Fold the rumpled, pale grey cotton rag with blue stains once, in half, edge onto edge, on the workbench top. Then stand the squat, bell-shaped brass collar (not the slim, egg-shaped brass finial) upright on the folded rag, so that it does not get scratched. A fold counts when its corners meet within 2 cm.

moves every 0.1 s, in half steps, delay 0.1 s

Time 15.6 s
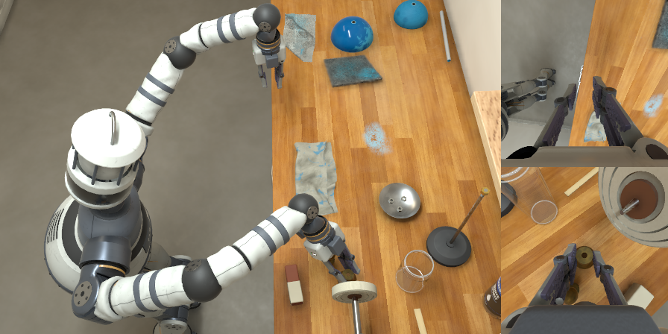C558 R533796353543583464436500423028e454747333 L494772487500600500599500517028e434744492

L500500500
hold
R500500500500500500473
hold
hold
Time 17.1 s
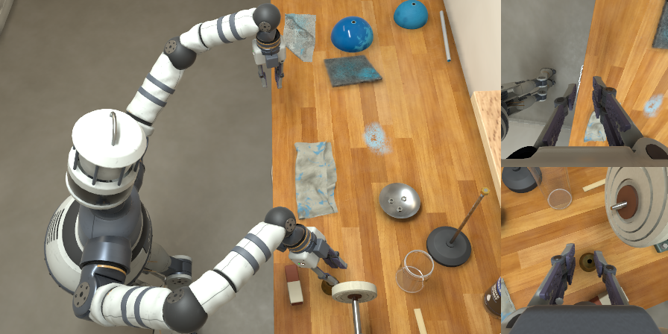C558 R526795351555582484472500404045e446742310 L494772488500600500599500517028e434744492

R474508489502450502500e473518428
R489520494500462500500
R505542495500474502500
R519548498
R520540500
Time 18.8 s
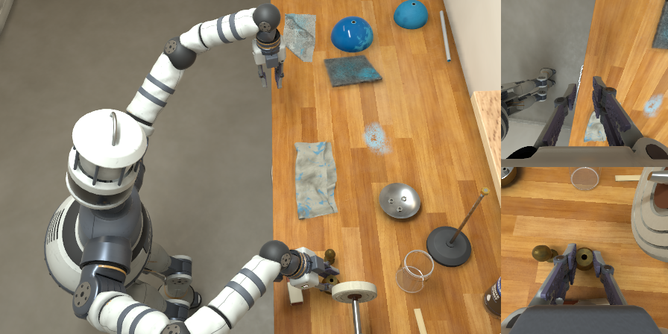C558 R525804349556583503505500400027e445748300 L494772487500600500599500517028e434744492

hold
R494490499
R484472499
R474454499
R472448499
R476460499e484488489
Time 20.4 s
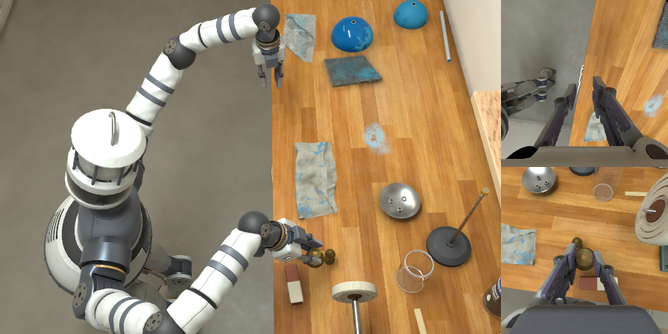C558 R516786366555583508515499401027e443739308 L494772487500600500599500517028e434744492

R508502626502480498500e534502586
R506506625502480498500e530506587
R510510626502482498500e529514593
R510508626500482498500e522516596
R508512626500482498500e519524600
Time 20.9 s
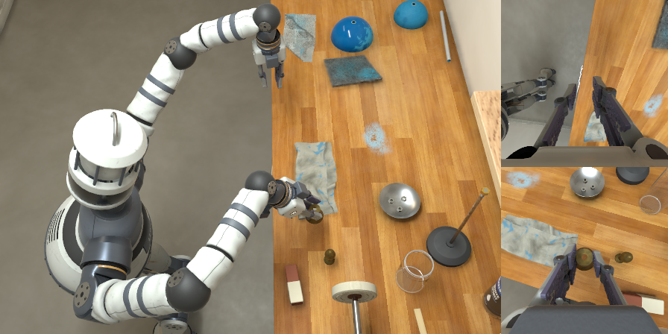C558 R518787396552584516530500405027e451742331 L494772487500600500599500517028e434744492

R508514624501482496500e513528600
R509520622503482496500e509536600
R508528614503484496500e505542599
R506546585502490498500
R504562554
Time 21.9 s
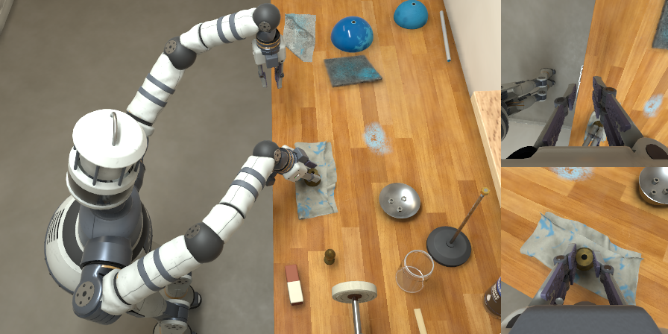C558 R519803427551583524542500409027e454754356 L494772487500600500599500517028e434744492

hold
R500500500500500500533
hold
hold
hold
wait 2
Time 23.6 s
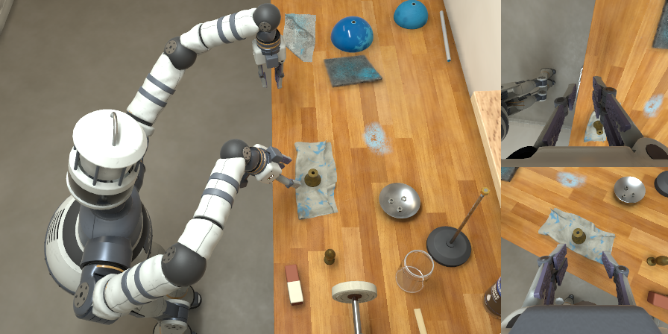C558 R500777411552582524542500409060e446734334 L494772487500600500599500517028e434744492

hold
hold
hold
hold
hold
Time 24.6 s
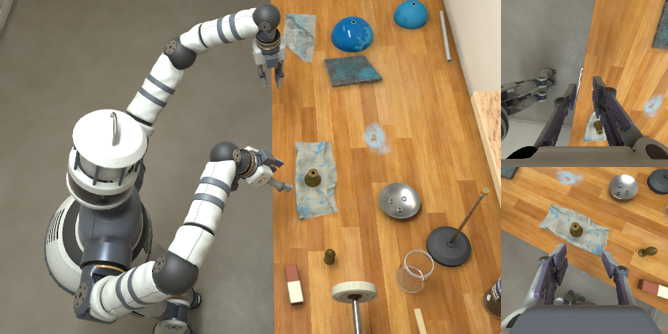C558 R498775408551583523542500409061e444733332 L494772487500600500599500517028e434744492

hold
hold
hold
hold
hold
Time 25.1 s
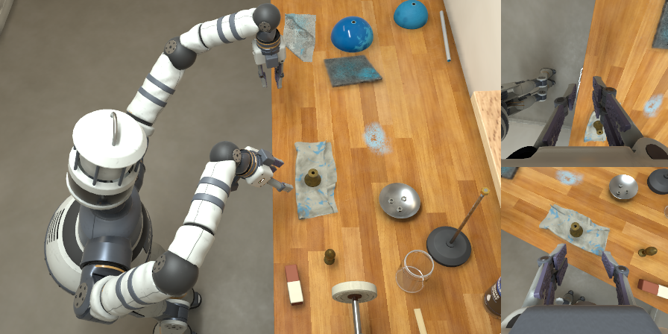C558 R498775408551583523542500409061e444733332 L494772487500600500599500517028e434744492

done
